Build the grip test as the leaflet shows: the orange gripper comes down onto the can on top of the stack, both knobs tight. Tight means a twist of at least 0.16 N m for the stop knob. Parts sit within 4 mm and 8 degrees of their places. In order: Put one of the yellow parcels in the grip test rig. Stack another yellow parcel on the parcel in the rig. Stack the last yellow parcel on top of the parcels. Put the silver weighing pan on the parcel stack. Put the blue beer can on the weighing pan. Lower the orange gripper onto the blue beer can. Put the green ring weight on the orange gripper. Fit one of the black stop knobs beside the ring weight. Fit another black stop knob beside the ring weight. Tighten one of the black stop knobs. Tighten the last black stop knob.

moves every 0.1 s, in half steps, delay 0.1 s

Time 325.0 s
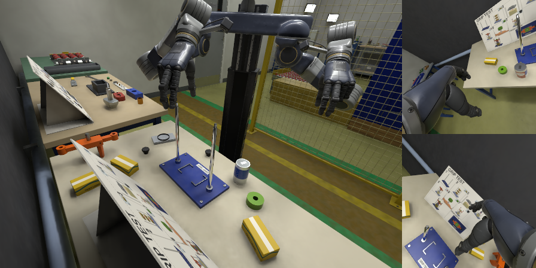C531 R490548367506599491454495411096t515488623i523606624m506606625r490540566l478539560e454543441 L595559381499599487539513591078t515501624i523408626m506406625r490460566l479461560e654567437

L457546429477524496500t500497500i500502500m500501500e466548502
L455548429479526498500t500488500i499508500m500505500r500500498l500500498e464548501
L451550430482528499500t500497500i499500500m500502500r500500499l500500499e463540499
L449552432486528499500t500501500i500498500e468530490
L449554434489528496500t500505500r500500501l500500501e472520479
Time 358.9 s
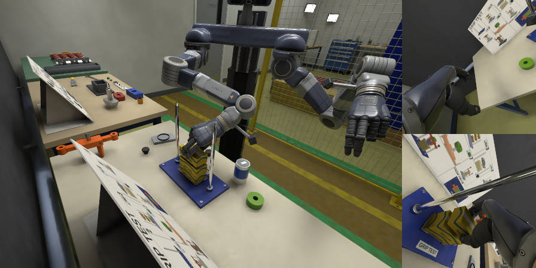C531 R499603381454586523429480432045t516515624i524575625m507576625r490542556l478541551e477545429 L604570349503595467565523573073t515497625i524410625m506409625r490460566l478461560e648583429

R498500502502498498500
R500502502503498495500
R500506502505496495500
R500506502503496495500
R500506502502498498500
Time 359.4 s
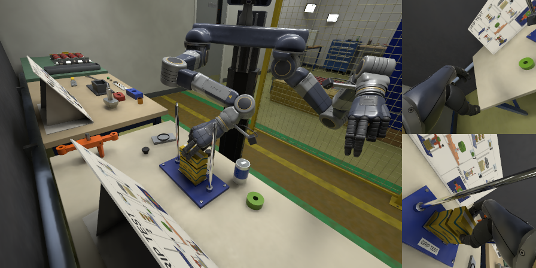C531 R499604381456587524430484430045t516515624i524575625m507576625r490542556l478541551e476545429 L604570349503595467565523573073t515497625i524410625m506409625r490460566l478461560e648583429

R500508502
R498506502
hold
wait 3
R499502504 L498498502
hold
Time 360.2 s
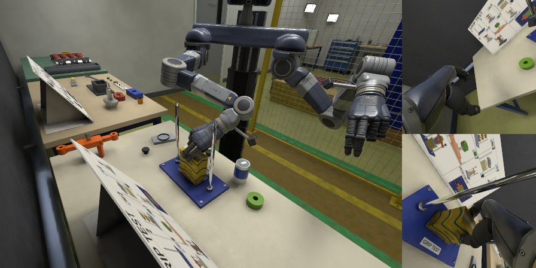C531 R499606381456587524430484430045t516515624i524575625m507576625r490542556l478541551e476546429 L604570349503595467565523573073t515497625i524410625m506409625r490460566l478461560e648583429

hold
R494500503500504498500
Rt500518497i499491499m500491498
R494500503502504500500t500506500i500497500m500497500
Rt500499500i500501500m500501500
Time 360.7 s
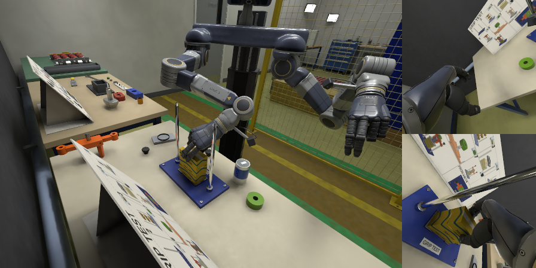C531 R498606381457587525429485431046t515514624i524575625m507576625r490542556l478541551e476546429 L604570349503595467565523573073t515497625i524410625m506409625r490460566l478461560e648583429

R496500503500500500500t500498500i500502500m500502500
Rt500498500i500504500m500504500
Rt500497500i500505500m500504500
Rt500496500i500506500m500505500r500500503l500499504
Rt500498500r500499504l500499503
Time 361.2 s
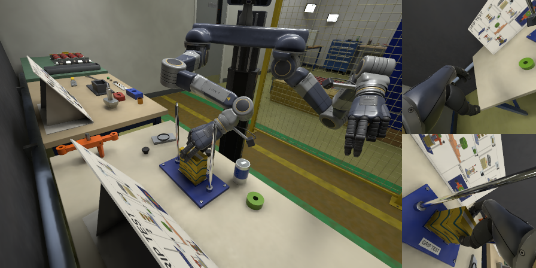C531 R498606381457587525429485432056t516510625i524581625m507581625r490542557l478541552e476547429 L604570349503595467565523573073t515497625i524410625m506409625r490460566l478461560e648583429

Rt499500500r500498507l501498505
Rl500500503
R500496502t500497500i500504500m499505500r500501503l500500503
R501480504t500490500i500511500m499511500r500500502l500500502e504476497
R499458504r500500502e501452496
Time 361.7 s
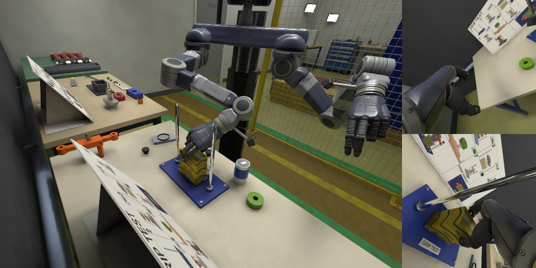C531 R498604381457587525429485432067t515506625i524588626m506588626r490541564l478540557e476544429 L604570349503595468565523573073t515497625i524410625m506409625r490460566l478461560e647583429

R497432507l501500501e502426500
R492414512l501500501e497402509
R485404519495494495500r500499501e478390524
R478404526490486488500l500499501e449400542
R470416536480480479500
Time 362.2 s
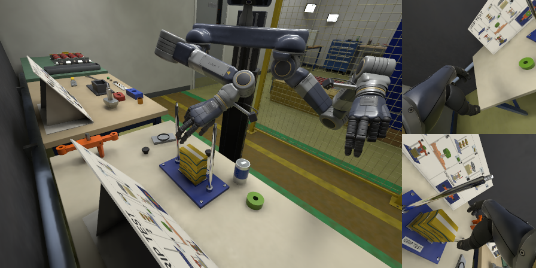C531 R495582384459589519432485428079t515499625i524594625m506594625r490540566l479539559e470519434 L604570349503595468565523573073t515497625i524410625m506409625r490460566l478461560e648583429

R463432541472474470500e384460578
R459452542468468469500e373484596
R459468542468464469500e373518608
R457480542473460472500e373568619
R449488542476458480500e383592637
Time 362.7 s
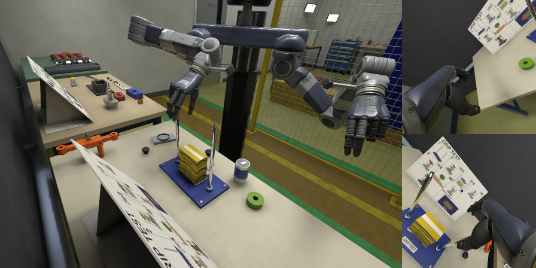C531 R486570394485598484453479415079t515499625i524594625m506594625r490540566l478539559e436520462 L604570349503595467565523573073t515497625i524410625m506409625r490460566l478461560e648583429

R441502545482452493500
R438516550493448505500
R441530557504450513500e468532658
R444544563515452514500e491512642
R453552567519456507500
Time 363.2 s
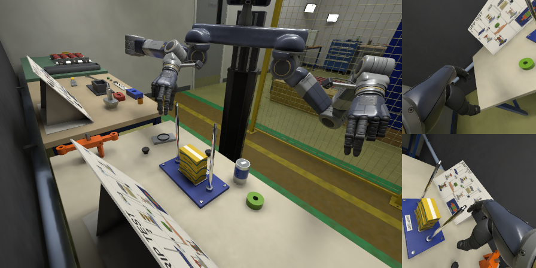C531 R470576408492597477497477403079t515499625i524594625m506594625r490540566l478539559e422532505 L604570349503594467565523573073t515497625i524410625m506409625r490460566l478461560e648583429

R460556572522460500500
R465558575523466492500
R469560577522470486500
R475564576521472484500
R481568573519476482500
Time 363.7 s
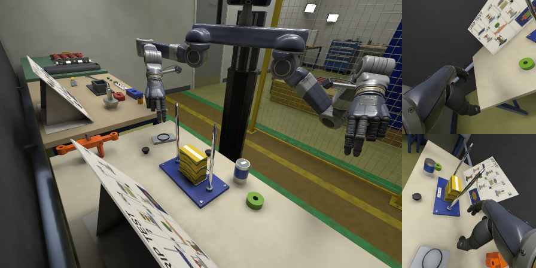C531 R462592429505600496527495404079t515499625i524594625m506594625r490540566l478539559e428541530 L604570349503595467565523573073t515497625i524410625m506409625r490460566l478461560e648583429

R484574568515478483500e522550545
R487580561514480487500e518536533
R489582549509488492500e518538523
R493580538504494497500e518536523
R496566523
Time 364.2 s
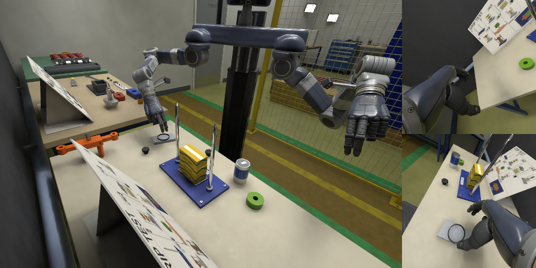C531 R459616445516598508540500408079t515499625i524594625m506594625r490540566l478539559e434553540 L604570349503595467565523573073t515497625i524410625m506409625r490460566l478461560e648583429

R500546510
R501524504
hold
R500500502
hold
hold
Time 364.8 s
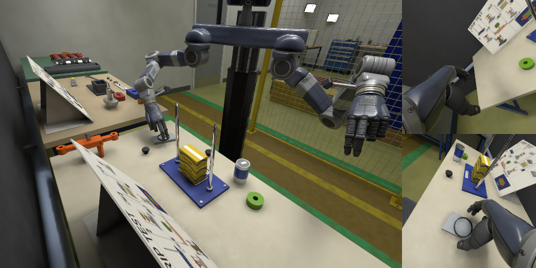C531 R459621445516598508540501408079t515499625i524594625m506594625r490540566l478539559e435556540 L604570349503595467565523573073t515497625i524410625m506409625r490460566l478461560e648583429

hold
R500498500
R502498500
hold
R500498502
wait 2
R502518502
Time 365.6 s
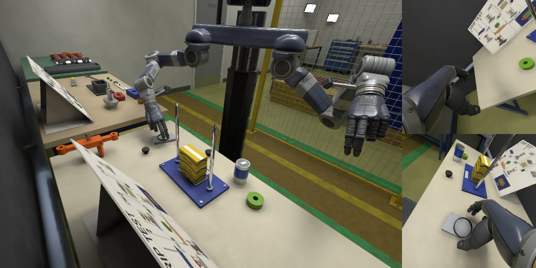C531 R459621445515598508540501408079t515499625i524594625m506594625r490540566l478539559e435556540 L604570349503595467565523573073t515497625i524410625m506409625r490460566l478461560e648583429

R502534502t500503500i500497500m500497500
R500536502498500498500t500505501
R500532502t500502500i500497500
R500518502t500509500i500490500m500490500
Ri500488500m500488500
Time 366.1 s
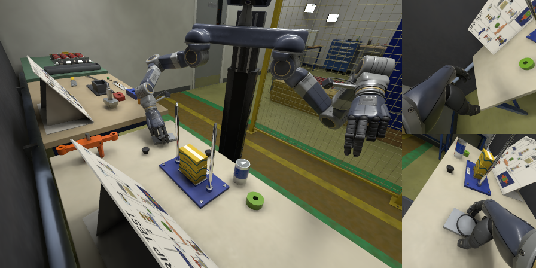C531 R459629445516598507540499409069t515505625i524588625m506590625r490540566l478539559e436562540 L604570349503595467565523573073t515497625i524410625m506409625r490460566l478461560e648583429

R500500502t500509500i500488500m500488500
Rt500509500i500501500
Rt500502500i499499500m500499500
Rt501511499i499494499m500495499r500501498l501501498
Rt501520498i499488499m500490498r500500497
Rt501522497m500489498r500500497l501501497
Rt501524496i499487498m500487497r500500497
R500494502r500500497l500500498
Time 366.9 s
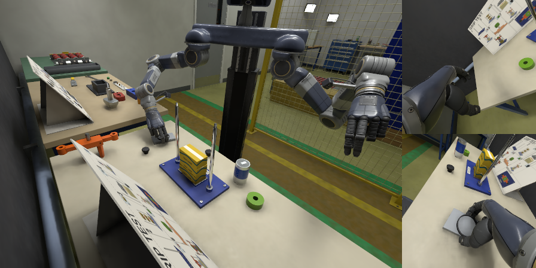C531 R459629445516598507540500408054t515511625i524581625m506581625r490540563l479540556e436562540 L604570349503595467565523573073t515497625i524410625m506409625r490460566l478461560e648583429

R502480500r500500497l500500498e493484495
R506460497i499488499r500500497l500500498e489472496
R517436491e486466490
R529420482r500501497l500501498e480458481
R546420471500504500500
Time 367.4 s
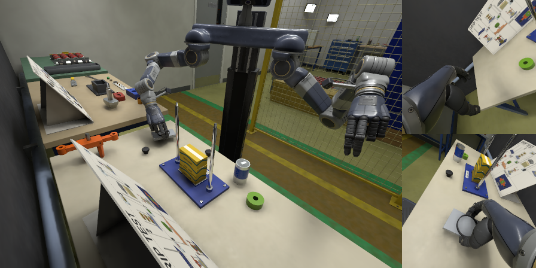C531 R462618444516598507540500408054t515511625i524580625m506580625r490540559l479540554e433554538 L604570349503594467565523573073t515497625i524410625m506409625r490460566l478461560e648583429

R562428460500510500500
R573442452500516500500r500501499l500501498
R578454447500520500500
R579464445500522500500
R581470443500524498500t502524496r500501499e477476376
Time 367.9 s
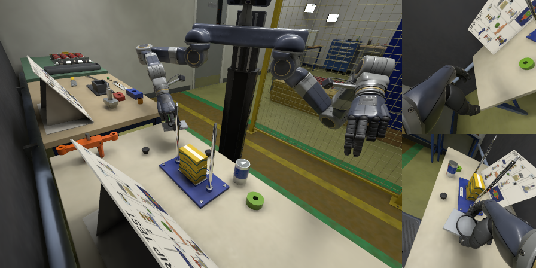C531 R480602431516599505528501404054t515511624i524580625m506580625r490542557l478542551e424543517 L604570349503594467565523573073t515497625i524410625m506409625r490460566l478461560e648583429

R583476440500526498500
R582478438500530498500
R578482437500536500500
R572482436498540500500
R560484440498542498500
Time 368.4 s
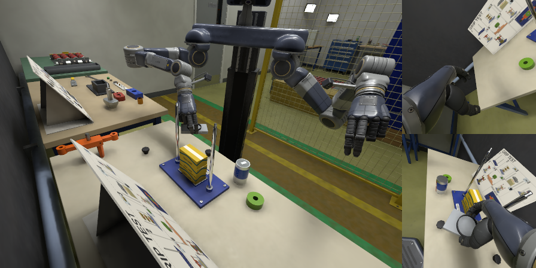C531 R502596413517599501501501400054t515511624i524580625m506580625r490542556l478542550e426544476 L604570349503595467565523573073t515497625i524410625m506409625r490460566l478461560e648583429

R547486445498544498500e558498384
R531486450500544500500e559488402
R518484452500542500500e555486423
R502482453498542500500
R486480454498542500500
